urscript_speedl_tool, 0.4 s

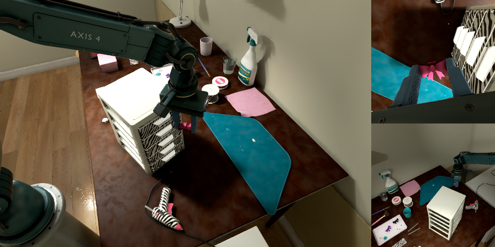R -16 446 384, 0 100 0, -94 0 35, 38. Camera 1463, -3 75 66, 100 4 0

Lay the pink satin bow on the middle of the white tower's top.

speedl(in_tool([-0.039, 0.164, -0.153, 0.00, -0.01, -0.25]), a=5)
rq_move(176)
